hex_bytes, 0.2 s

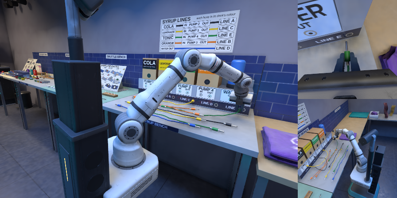R 591 289 877, 33 87 37, 74 0 -67, 14. Base. Camera 348, 1 27 96, 100 -4 0

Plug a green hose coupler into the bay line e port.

8308A68308AA8046F4FED800800800
